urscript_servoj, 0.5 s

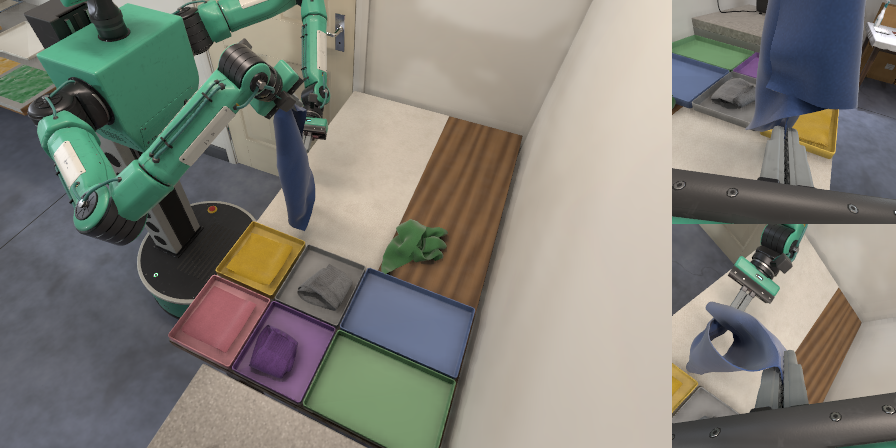R joints 93 30 -61 92 108 -80 -83, 601 -16 462, 7 67 -74, 48 63 61, 2. L joints 108 48 -132 116 41 15 41, 551 72 210, 23 -91 -35, -97 -24 -1, 2. Torso joints 622. Base. Camera 1017 -684 1013, -26 56 -79, 91 42 0
servoj([1.6305, 0.5232, -1.0715, 1.6141, 1.8766, -1.3931, -1.4420]) # right
rq_move(250) # right
servoj([1.8866, 0.8332, -2.3122, 2.0185, 0.7207, 0.2663, 0.7210]) # left
rq_move(251) # left
set_torso([0.622])
set_base([0.000, 0.000, 0.0000])

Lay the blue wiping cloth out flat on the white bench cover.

servoj([1.6791, 0.5761, -1.1667, 1.7942, 1.7505, -1.3500, -1.0577]) # right
rq_move(255) # right
servoj([2.2473, 0.8558, -2.5771, 2.0407, 0.0269, 0.3841, 1.2739]) # left
rq_move(254) # left
set_torso([0.620])
set_base([0.000, 0.000, -0.0001])
